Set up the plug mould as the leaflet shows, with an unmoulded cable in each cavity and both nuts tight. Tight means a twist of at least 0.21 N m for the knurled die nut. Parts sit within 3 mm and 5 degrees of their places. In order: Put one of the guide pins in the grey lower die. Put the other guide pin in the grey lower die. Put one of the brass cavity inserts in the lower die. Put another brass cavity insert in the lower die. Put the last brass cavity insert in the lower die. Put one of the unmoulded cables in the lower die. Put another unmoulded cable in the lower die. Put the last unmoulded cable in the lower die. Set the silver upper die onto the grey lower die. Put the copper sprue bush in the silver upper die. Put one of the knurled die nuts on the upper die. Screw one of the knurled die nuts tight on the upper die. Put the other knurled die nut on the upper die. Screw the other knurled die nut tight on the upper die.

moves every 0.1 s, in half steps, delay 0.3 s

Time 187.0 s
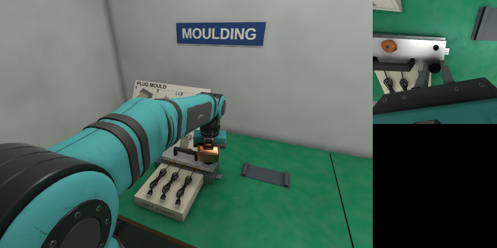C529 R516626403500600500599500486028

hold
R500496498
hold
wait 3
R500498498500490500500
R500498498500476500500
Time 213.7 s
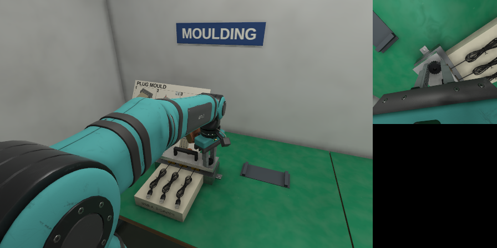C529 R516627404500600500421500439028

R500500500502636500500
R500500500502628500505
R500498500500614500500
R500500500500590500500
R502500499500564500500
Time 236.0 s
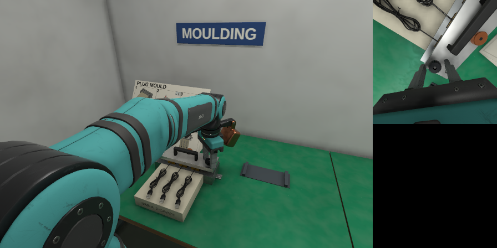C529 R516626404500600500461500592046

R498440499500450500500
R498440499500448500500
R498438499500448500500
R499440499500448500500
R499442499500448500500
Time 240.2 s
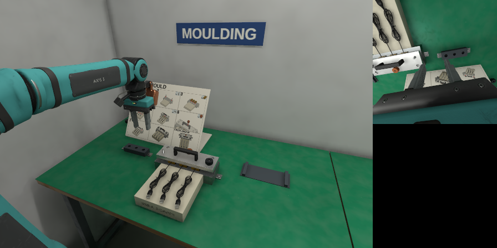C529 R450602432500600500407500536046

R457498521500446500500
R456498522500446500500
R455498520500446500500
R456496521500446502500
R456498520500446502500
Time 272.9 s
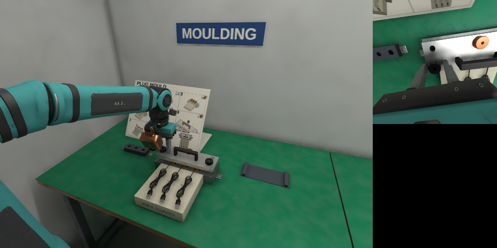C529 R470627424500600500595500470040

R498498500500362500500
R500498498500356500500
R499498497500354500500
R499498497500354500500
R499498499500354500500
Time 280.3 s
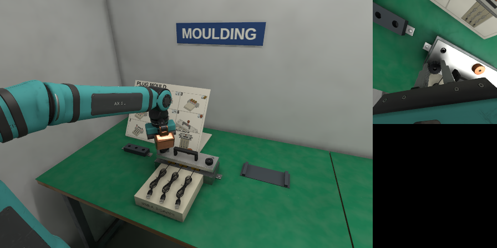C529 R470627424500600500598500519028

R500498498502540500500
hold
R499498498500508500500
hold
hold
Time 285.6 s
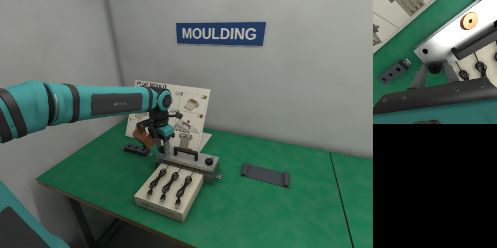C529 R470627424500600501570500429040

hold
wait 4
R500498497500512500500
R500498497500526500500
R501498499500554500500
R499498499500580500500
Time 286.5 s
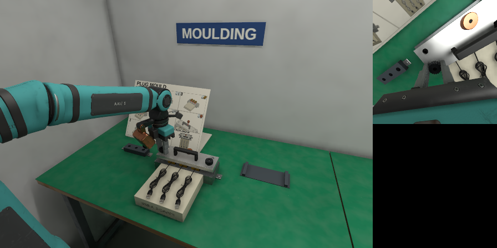C529 R470627424500600501570500428028

R498498499500606500500
R498498499500626500500
R501498498500638500500
R500498498500644500500
R500498498500646500500
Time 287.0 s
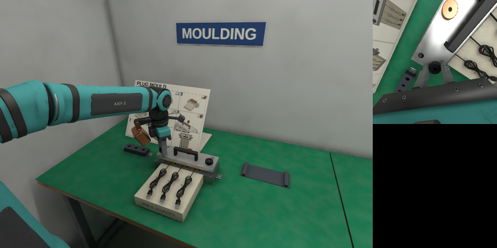C529 R470627424500600500532500405028

R500498500500646500500
R500498500500646500500
R500498500502646499500
R500498500503646500500
R500498500503646500500
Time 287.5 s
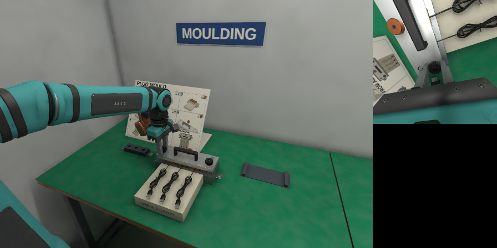C529 R470627424501600500442500419028

R500498500503646499500
R500498500502648501500
R500498500502648500500
R500498500502648500500
R500498500502646499500
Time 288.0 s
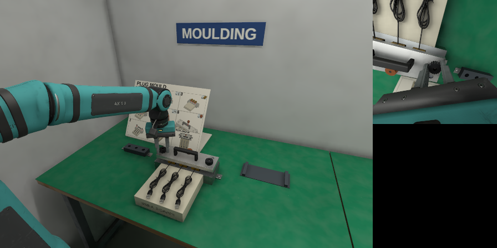C529 R470627424500600500401500513028

R500498500502646499500
R500498500502646499500
R500498500501646498500
R500498500501646498500
R500498500502646501500
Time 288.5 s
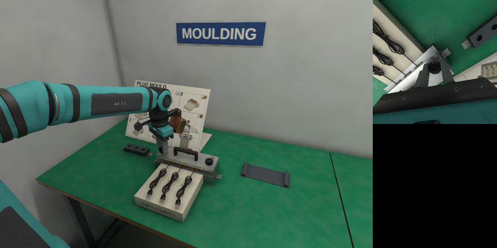C529 R470627424500600500447500585028

R500498500502648500500
R500498500502648500500
R502498499502648499500
R502498499502646499500
R502498499502646499500
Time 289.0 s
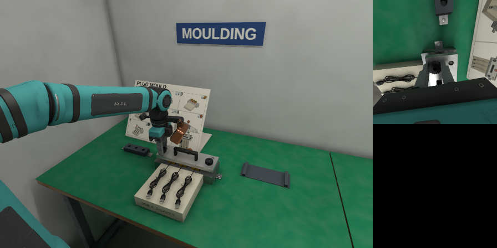C529 R470627424500600500540500592028

R501498498500644500500
R501498498500636500500
R501498498500622500500
R500498498500596500500
R500498498500568500500
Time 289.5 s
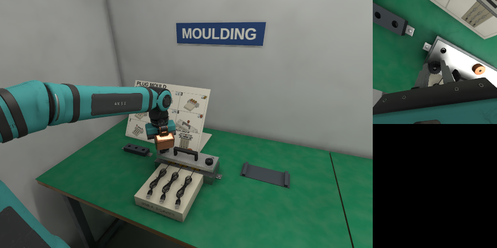C529 R470627424500600500598500518028

R500498498500540500500
hold
hold
hold
hold
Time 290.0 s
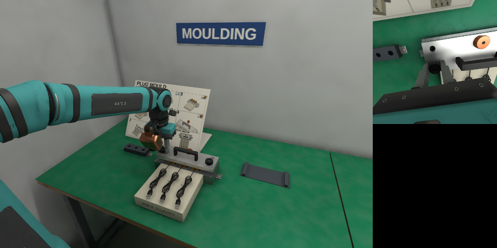C529 R470627424500600500594500465028

hold
R499498498502500499514
R499498498502500499512
hold
R499498498500500500500
hold
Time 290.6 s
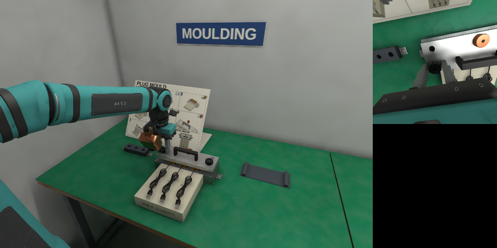C529 R470627424500600501593500463041

hold
R499498498500490500500
R499498498500476500500
R499498498500448500500
R499498498500422500500
R499498498500396500500
R500496498500378498500
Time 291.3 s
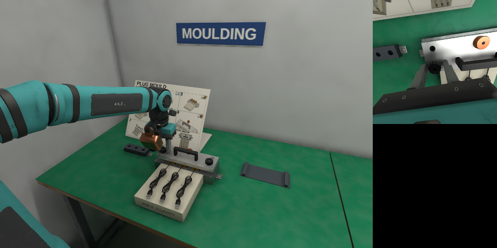C529 R470627424500600500596500473040

R498496498500366498500
R498498500500360498500
R498498499500358500500
R498498499500358500500
R500498497500358500500
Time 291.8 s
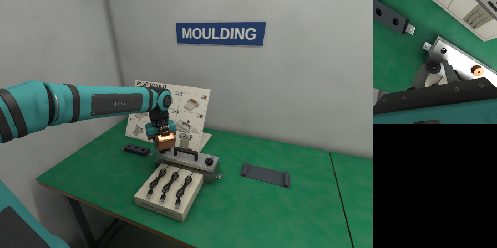C529 R470627424500600500591500541040

R500498497499358498500
R499498498499356498500
R499498498499356498500
R500498498500356500500
R500498498500358500500
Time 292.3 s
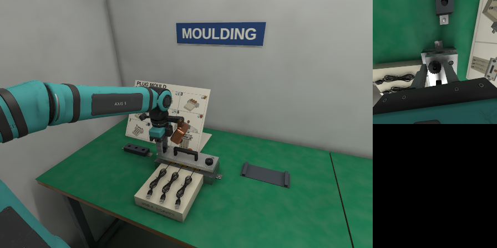C529 R470627424500600500520500598040

R499498498500358500500
R498498499500358500500
R498498499500358500500
R499498499500358500500
R499498498500358500500
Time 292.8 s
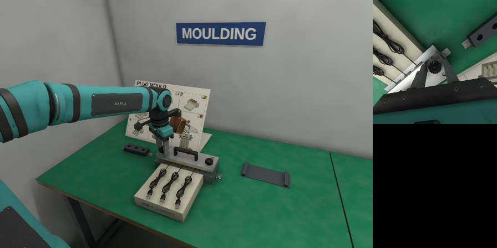C529 R470627424501600500432501573040

R499498498500358500500
R500498498500368500500
R500498498500382500500
R500498498500408500500
R499498497500434500500
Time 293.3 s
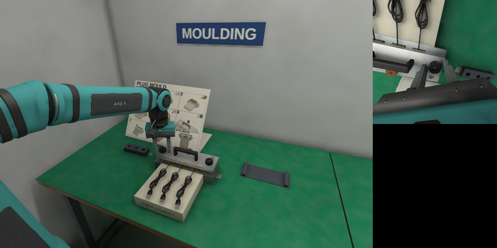C529 R470627424501600500401501487040

R499498497500462500500
hold
hold
hold
hold
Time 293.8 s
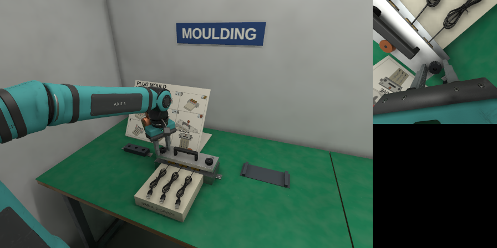C529 R470627424501600501421501439040

hold
R498498499500500500460
hold
hold
hold
hold
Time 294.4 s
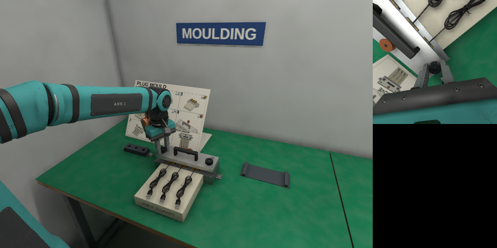C529 R470627424501600500421501438028

hold
R500498500500508500500
R500498500500520500500
R500498500500544500500
R500498500500566500500
R500498500502590501500
R500498500502606501500
R500498500502616501500
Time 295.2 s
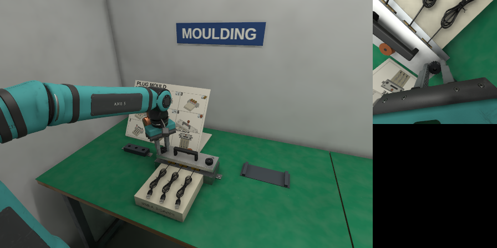C529 R470627424501600500412501453028

R500498500502620500500
R500498500502622500500
R500498500502624500500
R500498500502624500500
R500498500502622499500
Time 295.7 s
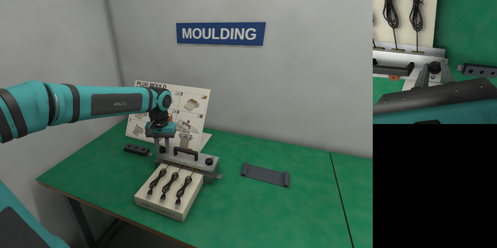C529 R470627424500600500401500516028

R500498500502614499500
R500498500500602500500
R500498500500580500500
R501498498500558500500
R503498499500534500500
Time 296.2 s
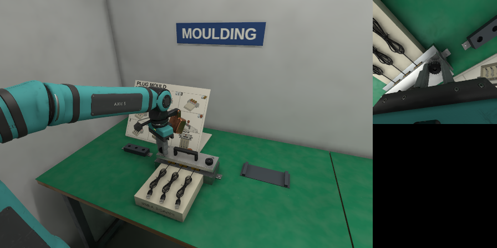C529 R470627424500600500442500582028

hold
hold
hold
R502498501501504498500
hold
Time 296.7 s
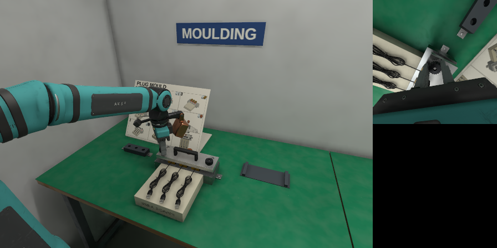C529 R470627424500600500470500595028

hold
hold
R502498499501510498500
R502498499501520498500
R502498499500526500500
R502498499502528501500
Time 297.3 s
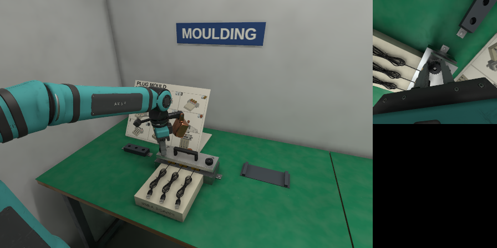C529 R470627424500600500471500596028

R502498499502522500500
hold
R500498498500508498500
hold
hold
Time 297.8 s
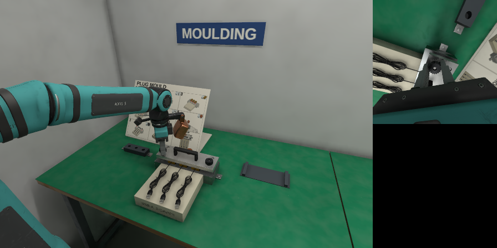C529 R470627424500600500484500599028

hold
R500498498500512500500
R500498498500520500500
R500498498500528500500
R498498498500528500500
R498498498500522500500
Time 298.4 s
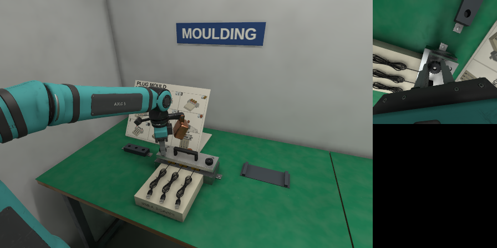C529 R471627424501600500488500599028

hold
hold
hold
hold
R500498500500510500500
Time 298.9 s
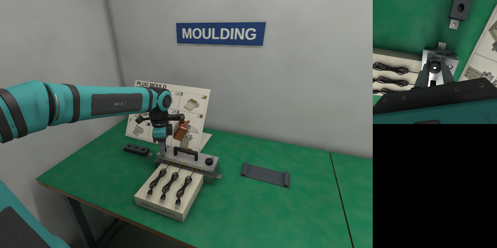C529 R470627424500600500502500600028

R500498500500518500500
R500498500500526500500
R498498498500528500500
hold
R498498498502512500500
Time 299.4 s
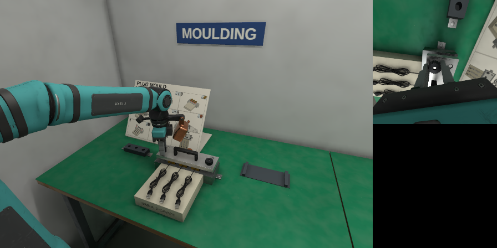C529 R471627424500600500509500600028

hold
hold
hold
R500498498500510500500
R500498498500520500500
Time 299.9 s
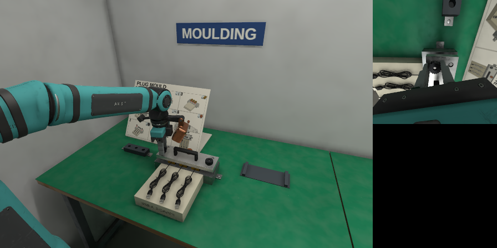C529 R470627424500600500517500598028

R500498498500528500500
R500498498500530500500
hold
R498498499500514500500
hold
hold
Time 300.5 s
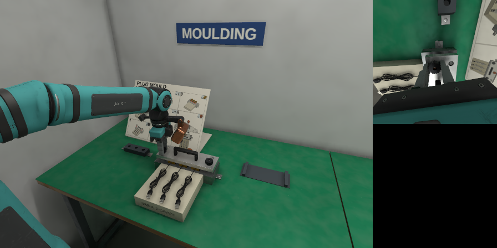C529 R471627424500600500529500596028

hold
hold
R499498498500512500500
R499498498500520500500
R499498498500528500500
R499498498502530499500
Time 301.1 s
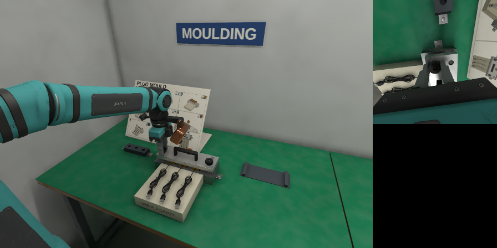C529 R470627424500600500532500595028

R499498498502524499500
hold
R499498498500508500500
hold
hold
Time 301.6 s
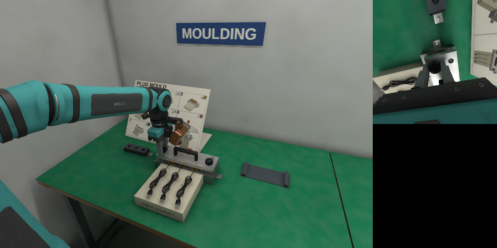C529 R470627424501600500545500589028

hold
R499498498500510500500
R499498498500520500500
R499498498500526500500
R500498500500528500500
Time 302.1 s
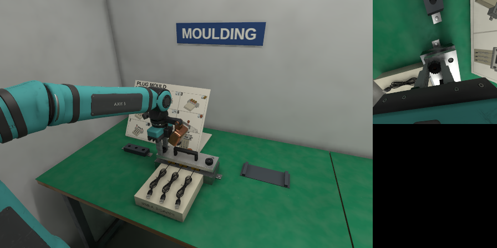C529 R470627424501600500547500588028

R500498500500522500500
hold
hold
hold
hold
